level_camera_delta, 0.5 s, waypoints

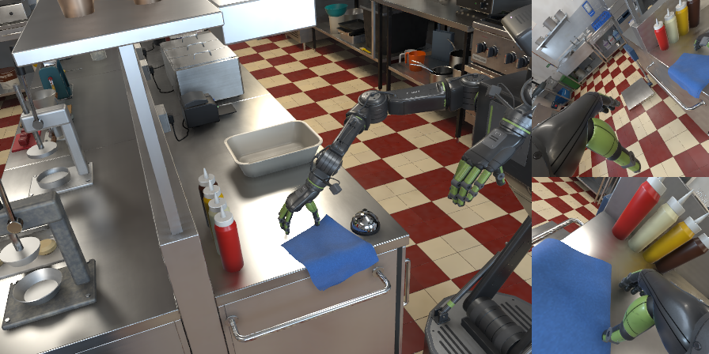R 0 921 1194, -1 100 0, -97 -1 -24, 83, tips 15 -4 124, 21 94 126, 4 94 125, -12 95 122, -27 93 107. L 380 606 858, 0 100 0, 95 0 31, 96, tips 15 12 123, 21 -106 124, 4 -106 125, -13 -107 122, -28 -104 102. Camera 1836, -6 52 85, 99 12 0

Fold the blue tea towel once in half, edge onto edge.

R481501564500500500497t498504500i500500500m500500500r500500500l500500500 L500500500500500500500
